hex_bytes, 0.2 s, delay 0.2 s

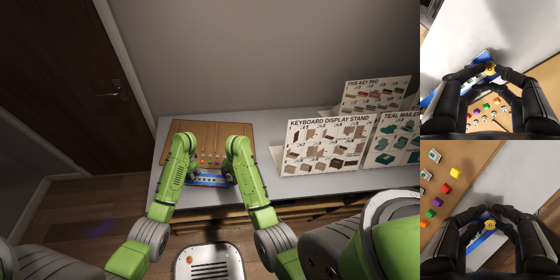R 100 717 332, 0 100 0, 63 0 -78, 9, tips 18 -13 146, 18 12 146, -18 17 148, -18 -17 148. L -96 720 349, 0 100 0, -73 0 68, 13, tips 18 14 146, 18 -15 146, -18 -5 143, -18 5 142. Base. Head -6 52. Camera 772, 0 79 61, 100 0 0

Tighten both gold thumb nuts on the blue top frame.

80781D8038007FA972EB38008008008008008008007F17F980080E7FB7FC7E880280080297CFFF80081280C8007EB8138007EC81280081F815800800800800800
